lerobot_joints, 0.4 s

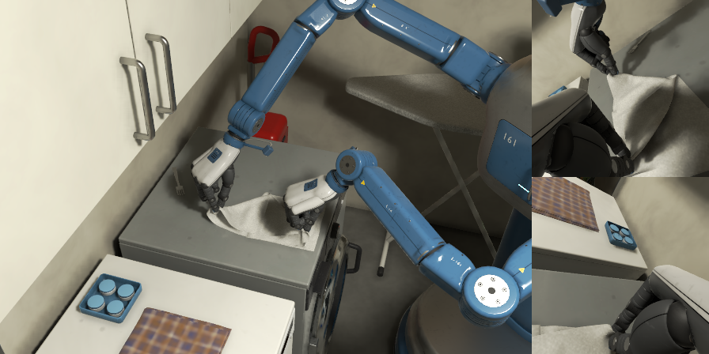R joints -53 143 17 88 112 -14 25, 862 -422 912, 0 1 -100, 99 14 0, 0, tips 19 56 177, 23 74 179, 9 64 89, -14 61 80, -31 59 73. L joints 69 6 -75 97 40 -80 51, 679 -241 906, 1 0 -100, -83 55 -1, 0, tips 21 -54 178, 24 -73 178, 9 -64 89, -14 -61 79, -31 -59 72. Torso joints 323. Camera 1300 740 2044, -35 -68 -64, -89 46 0
{"right_j1.pos": -53.1, "right_j2.pos": 142.7, "right_j3.pos": 17.1, "right_j4.pos": 87.8, "right_j5.pos": 111.5, "right_j6.pos": -14.0, "right_j7.pos": 25.3, "right_grip.pos": 0, "right_thumb_x.pos": 18.6, "right_thumb_y.pos": 56.3, "right_thumb_z.pos": 176.8, "right_index_x.pos": 23.3, "right_index_y.pos": 74.4, "right_index_z.pos": 178.7, "right_middle_x.pos": 9.2, "right_middle_y.pos": 64.1, "right_middle_z.pos": 89.3, "right_ring_x.pos": -14.1, "right_ring_y.pos": 61.1, "right_ring_z.pos": 79.7, "right_little_x.pos": -31.0, "right_little_y.pos": 59.0, "right_little_z.pos": 72.5, "left_j1.pos": 68.8, "left_j2.pos": 5.8, "left_j3.pos": -75.1, "left_j4.pos": 96.8, "left_j5.pos": 40.1, "left_j6.pos": -80.1, "left_j7.pos": 50.8, "left_grip.pos": 0, "left_thumb_x.pos": 21.1, "left_thumb_y.pos": -54.0, "left_thumb_z.pos": 177.7, "left_index_x.pos": 23.6, "left_index_y.pos": -72.7, "left_index_z.pos": 178.3, "left_middle_x.pos": 9.0, "left_middle_y.pos": -64.4, "left_middle_z.pos": 88.8, "left_ring_x.pos": -14.2, "left_ring_y.pos": -60.9, "left_ring_z.pos": 79.4, "left_little_x.pos": -31.0, "left_little_y.pos": -59.4, "left_little_z.pos": 71.9, "t1.pos": 323.3}

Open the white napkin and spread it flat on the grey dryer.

{"right_j1.pos": -50.4, "right_j2.pos": 136.1, "right_j3.pos": 20.8, "right_j4.pos": 88.9, "right_j5.pos": 108.1, "right_j6.pos": -15.6, "right_j7.pos": 26.4, "right_grip.pos": 0, "right_thumb_x.pos": 24.3, "right_thumb_y.pos": 86.1, "right_thumb_z.pos": 164.5, "right_index_x.pos": 29.1, "right_index_y.pos": 44.5, "right_index_z.pos": 166.0, "right_middle_x.pos": 9.2, "right_middle_y.pos": 63.5, "right_middle_z.pos": 89.6, "right_ring_x.pos": -14.3, "right_ring_y.pos": 61.5, "right_ring_z.pos": 79.3, "right_little_x.pos": -30.2, "right_little_y.pos": 58.5, "right_little_z.pos": 73.1, "left_j1.pos": 71.2, "left_j2.pos": 5.5, "left_j3.pos": -73.2, "left_j4.pos": 99.0, "left_j5.pos": 40.5, "left_j6.pos": -81.4, "left_j7.pos": 50.6, "left_grip.pos": 0, "left_thumb_x.pos": 24.0, "left_thumb_y.pos": -85.6, "left_thumb_z.pos": 165.1, "left_index_x.pos": 29.5, "left_index_y.pos": -42.1, "left_index_z.pos": 164.7, "left_middle_x.pos": 9.0, "left_middle_y.pos": -64.1, "left_middle_z.pos": 89.2, "left_ring_x.pos": -14.4, "left_ring_y.pos": -61.3, "left_ring_z.pos": 79.1, "left_little_x.pos": -30.3, "left_little_y.pos": -59.1, "left_little_z.pos": 72.3, "t1.pos": 323.4}
